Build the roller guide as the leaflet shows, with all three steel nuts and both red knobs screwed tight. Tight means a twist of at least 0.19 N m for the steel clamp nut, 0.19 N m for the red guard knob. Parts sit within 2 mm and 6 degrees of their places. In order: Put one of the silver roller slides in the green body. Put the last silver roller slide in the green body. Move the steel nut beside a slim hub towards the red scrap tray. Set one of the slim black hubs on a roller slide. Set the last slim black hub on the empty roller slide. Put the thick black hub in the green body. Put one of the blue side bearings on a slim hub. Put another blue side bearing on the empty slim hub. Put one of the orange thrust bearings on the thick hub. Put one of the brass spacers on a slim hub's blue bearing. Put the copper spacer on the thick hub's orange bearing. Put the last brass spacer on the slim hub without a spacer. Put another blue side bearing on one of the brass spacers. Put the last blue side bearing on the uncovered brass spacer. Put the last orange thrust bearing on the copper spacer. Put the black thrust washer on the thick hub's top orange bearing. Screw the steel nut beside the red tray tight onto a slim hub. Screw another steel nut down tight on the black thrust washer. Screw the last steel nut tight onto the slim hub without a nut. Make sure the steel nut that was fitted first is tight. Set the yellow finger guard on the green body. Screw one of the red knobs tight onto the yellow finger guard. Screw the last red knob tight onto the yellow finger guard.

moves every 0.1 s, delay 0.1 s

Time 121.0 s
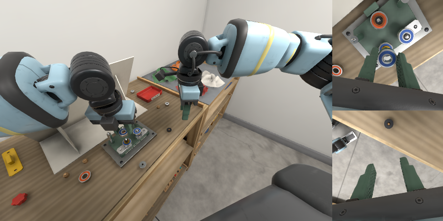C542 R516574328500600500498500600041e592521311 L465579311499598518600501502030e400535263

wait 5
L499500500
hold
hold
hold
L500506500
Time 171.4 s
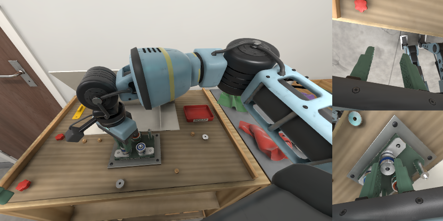C542 R467586302500600500428500570023e543525314 L412574264500600500600500501045e363539208

R501500500500557499500e499490497
R501500500500558499500
R501500500500558500500
R501500500500558500500e499488496
R501500499500557500500
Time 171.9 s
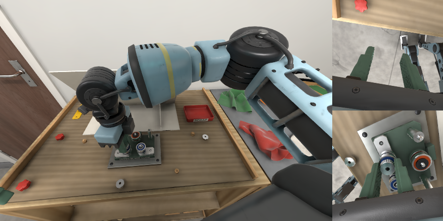C542 R467586302500600500528500596023e542519312 L412574264500600500600500501045e363539208

R501500500500558499500
R501500500500559499500e496487494
R501500500500558500500
R501500500500557500500
R501500500500557499500
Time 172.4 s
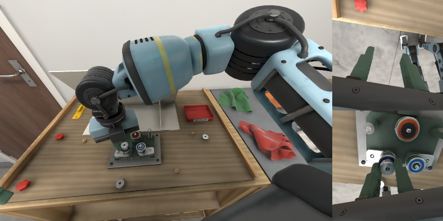C542 R467586302500600500598500519023e541513310 L412574264500600500600500501045e364539208

R501500500500557499500e496485492
R501500500500557500500
R501500500500558499500
R501499500500558499500
R501499500500545500500
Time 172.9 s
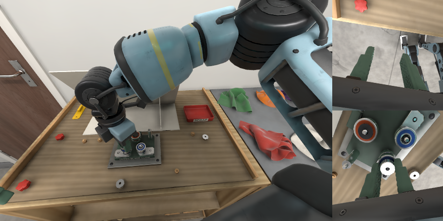C542 R467586302500600500563500422023e539505305 L412574264500600500600500501045e363539208

R501499500500522500500
hold
hold
R501499500500499499515
R501499500500499499511
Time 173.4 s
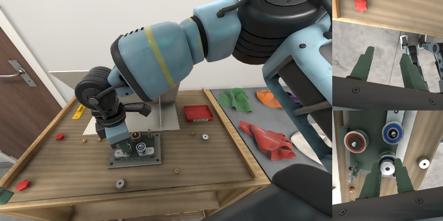C542 R467586302500600500546500411026e539504304 L412574264500600500600500501045e363539208

hold
hold
R499500500500496500500
R499500500500476500500
R500500500500455500500e504509506
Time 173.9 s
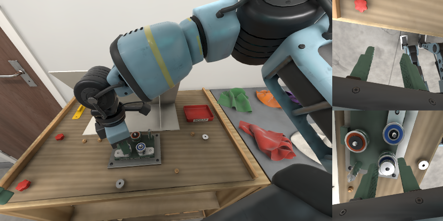C542 R467586302501600500560500420034e539505305 L412574264500600500600500501045e363539208

R501500500500446500500
R500500500500445500500
R500501500500444500500
R500500501500444500500
R500500501500444500500
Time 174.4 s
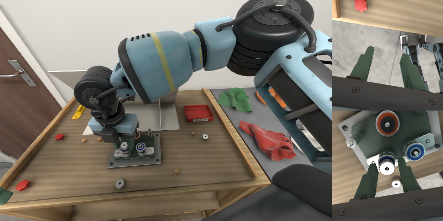C542 R467586302501600500599499511034e541512309 L412573264500600500600500501045e363539208

R499500500500444500500e501511505
R500500499499443500500
R500500500500444500500
R501501500500444500500
R500501500500443500500e500509503
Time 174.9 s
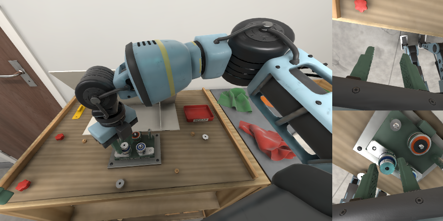C542 R467586302500600500539500592034e542519312 L412574264500600500600500501045e363539208

R500501500500444500500
R500500500500444500500
R500500500499444500500
R499500500500444500500e499508502
R499500500500444500500
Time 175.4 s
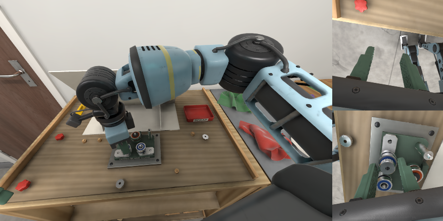C542 R467586302500600500438500578034e543524314 L412574264500600500600500501045e363539208

R500500499500444500500
R501500500500444500500
R500500500500444500500e499506501
R500500500500443500500
R500500500500447500500
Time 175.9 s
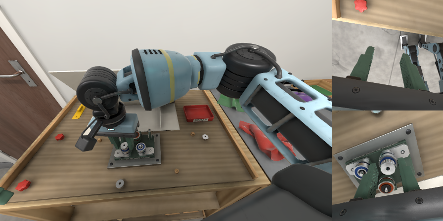C542 R467586301500600500401500484034e543529315 L412574264500600500600500501045e363539208

R500500500500467500500
hold
hold
hold
R500500500500500499466
hold
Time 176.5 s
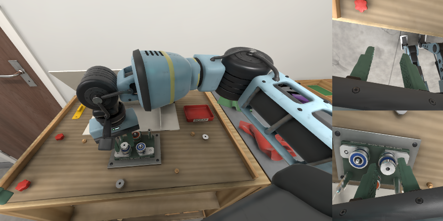C542 R467586301500600500410500456034e543530315 L412574264500600500600500501045e363539208

R500500500500500500500
hold
R500500500500513500500
R500500500500535500500e502494499
R500500500500551500500
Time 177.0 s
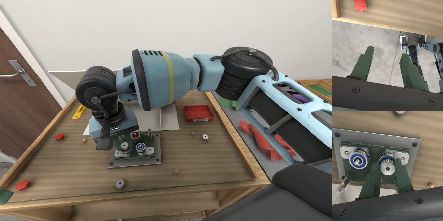C542 R467586301500600500405500470023e543529315 L412574264500600500600500501045e363539208

R500500500500556500500
R500500500500556500500e500491498
R500500501500557500500
R500500501501556500500
R500500500501556500500
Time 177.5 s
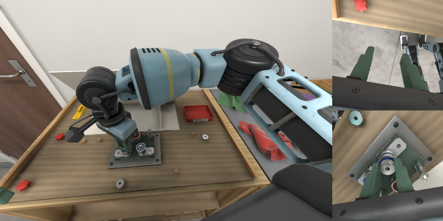C542 R467586302500600500426500568023e542525314 L412574264500600500600500501045e363539208

R500500500500557500500e500489497
R500500500500557500500
R501500500501556500500
R501501500500556500500
R501501500500556499500e498487495
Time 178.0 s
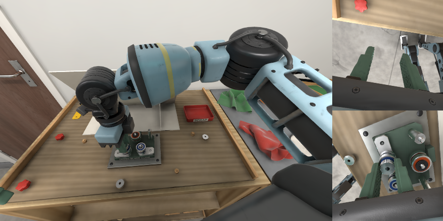C542 R467586302500600500523500597023e542520313 L412574264500600500600500501045e363539208

R500500500500557499500
R500500500500557500500
R501500500501557500500
R501500500500556500500
R501500501500557499500e497486493
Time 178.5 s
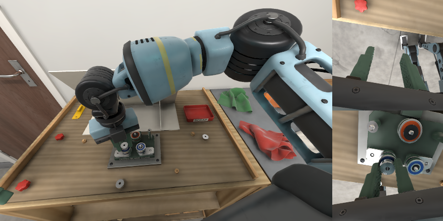C542 R467586301500600500596500527024e542513310 L412574264500600500600500501045e363539208

R501500501500557499500
R501500501500557500500
R501500500500557500500
R500500500500557499500
R500500499500544499500
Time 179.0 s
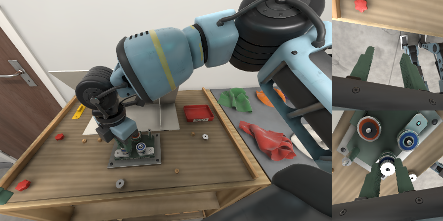C542 R467586302500600500570500429024e539506306 L412574264500600500600500501045e363539208

R500500500500522500500
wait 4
R501500500
hold
hold
R501500500500500500518 L500500500500500500496
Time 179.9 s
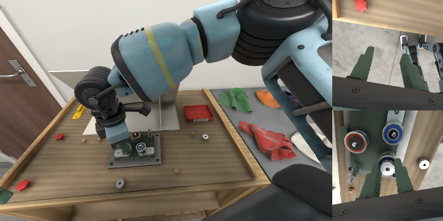C542 R467586302500600500547500412023e539504305 L412574264500600500600500501045e364539208

hold
hold
hold
R500494500 L506501502500497500500
R500484499 L516503505500493500500
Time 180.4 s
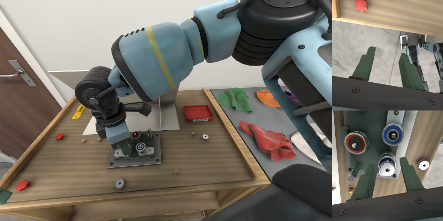C542 R467586302500600500547500412041e539504305 L412574264500600500600500502041e364539209

R506478501500496500500 L529506508500486500500
R517479505500490500500 L541509511500478500500
R531485510500481500500e533493505 L550510515500471500500
R545495515500472500500e546499509 L555510518500467500500
R553503517500467500500 L557512518500464500500
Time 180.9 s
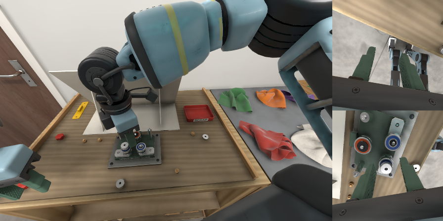C542 R477577304500600500564500423041e554501306 L433578270499600500592501539041e372538232

R554508516500466500500 L557513517500463499500e535494552
R550508515500466499500 L553512515501466499500
R547507513500465499500 L549512513501470500500
R547507513500465500500 L538514511501476499500
R549507514500465500500 L524517507500484499500
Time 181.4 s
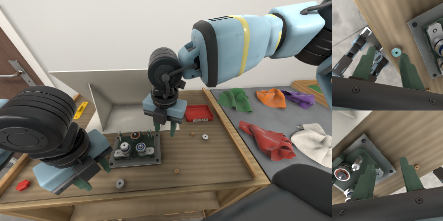C542 R505580313500600500598500479041e583509309 L461585279499600500553501585041e390537256

R550507514500466499500e548516491 L511515502500492500500
R551508513500466499500e548517487
R551508512500467499500e547519484
R548509512500471500500e542519482
R536512509500478500500
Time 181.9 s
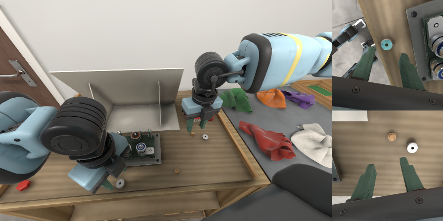C542 R532585320500600500592500540041e609519302 L466590280499600500543500590041e392539258

R521515506500486499500
R509514503500492499500
R503507501
hold
hold
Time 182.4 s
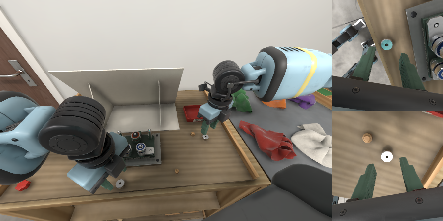C542 R541590322500600500582500557041e614523300 L466589280499600500543500590041e392539258

hold
hold
L499511500
L499522499500499499500
L499526499
L499523499
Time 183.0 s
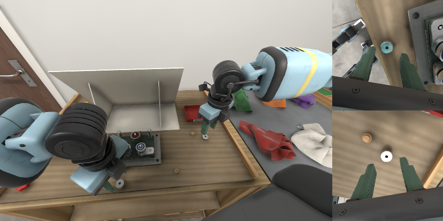C542 R541590322500600500582500557041e614523300 L465596279500600500542500591041e391544257

L499518499
L500512500
L500506500
hold
hold
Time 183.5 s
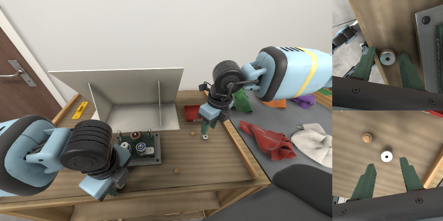C542 R541590322500600500582500557041e614523300 L465603279500600500542500591041e391547257

L500500500500500500460
hold
hold
hold
L500498500e500495500
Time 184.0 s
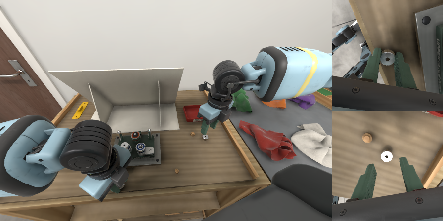C542 R541590322500600500582500557041e613523300 L465603279500600500542500591023e391547257

L500488500
L500476501500499500500
L501465505500493500500
L502459511500487500500
L504463520500483500500
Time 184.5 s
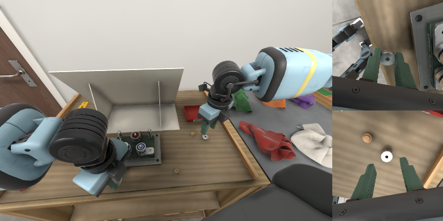C542 R541590322500600500582500557041e613523300 L465591281500600500536500593023e392539258

L506470529500482500500
L507478534500482500500
L508484536500482500500e520487512
L508489538500482501500e521488512
L508492540501482501500
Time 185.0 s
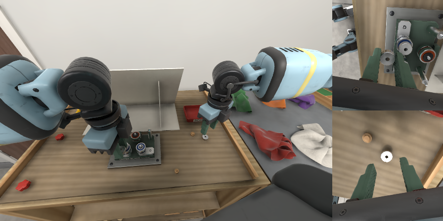C542 R541590322500600500582500557041e613524300 L469578298500600499502501600023e402531264

L507494540501483500500
L505495539501485500500
L503504526501489500500
L501513512501494500500
L500512503
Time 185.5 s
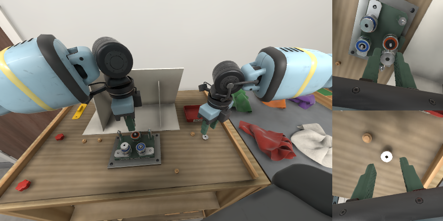C542 R541590322500600500582500557041e613523300 L472577315500600500476500597023e411532269

L500506500
L500502499500500500500
L500500500
hold
hold
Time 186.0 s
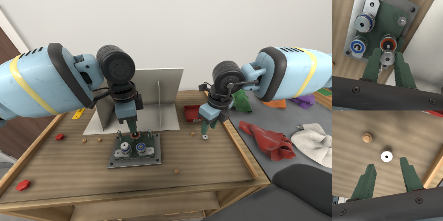C542 R541590322500600500582500557041e613523300 L472579316500600500475500597023e411532269

L500508500
L500516501
L500517501
L500513500
L500509499
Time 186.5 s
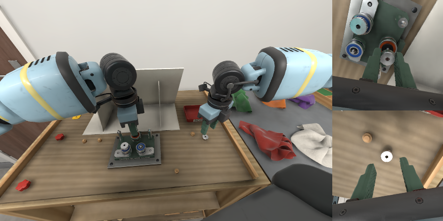C542 R541590322500600500582500557041e613523300 L472585316500600500475500597023e411536269

L500506500
hold
hold
L501501500500524500500e499498499
L501501500500549500500
